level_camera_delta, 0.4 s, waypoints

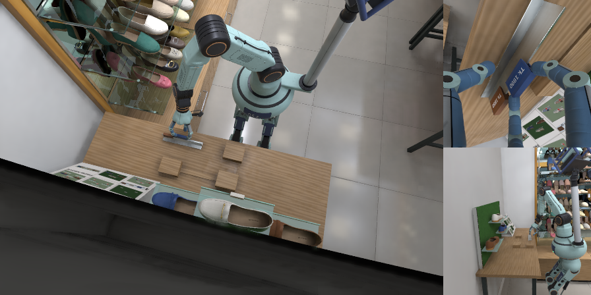R -211 1225 521, -12 88 -46, -22 -47 -85, 55, tips 0 -41 147, 30 13 147, -30 12 146. Base. Camera 1291, -1 94 34, 100 1 0

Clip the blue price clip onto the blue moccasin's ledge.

R503451438510503510485t500500500i482496495m518496494 B500500500
